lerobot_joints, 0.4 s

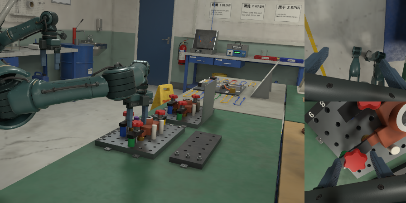R joints 108 48 -105 88 -78 90 131, 508 -277 105, 0 0 -100, 100 -5 0, 62. L joints 113 46 -79 96 -69 115 -124, 425 225 263, 0 0 -100, 0 -100 0, 110. Torso joints 271. Base. Camera -293 -1078 467, 72 65 -24, 68 -73 7
{"right_j1.pos": 108.2, "right_j2.pos": 48.5, "right_j3.pos": -104.5, "right_j4.pos": 88.4, "right_j5.pos": -77.9, "right_j6.pos": 89.7, "right_j7.pos": 131.3, "right_grip.pos": 57, "left_j1.pos": 113.0, "left_j2.pos": 46.2, "left_j3.pos": -79.1, "left_j4.pos": 96.3, "left_j5.pos": -69.4, "left_j6.pos": 114.7, "left_j7.pos": -123.7, "left_grip.pos": 100, "t1.pos": 271.3, "forward.pos": 0.0, "left.pos": 0.0, "turn_left.pos": 0.0}

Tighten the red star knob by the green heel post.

{"right_j1.pos": 106.3, "right_j2.pos": 49.0, "right_j3.pos": -102.1, "right_j4.pos": 89.1, "right_j5.pos": -79.7, "right_j6.pos": 90.3, "right_j7.pos": 85.1, "right_grip.pos": 57, "left_j1.pos": 112.8, "left_j2.pos": 46.4, "left_j3.pos": -79.2, "left_j4.pos": 96.7, "left_j5.pos": -69.6, "left_j6.pos": 114.4, "left_j7.pos": -123.7, "left_grip.pos": 100, "t1.pos": 274.2, "forward.pos": 0.0, "left.pos": 0.0, "turn_left.pos": 0.0}
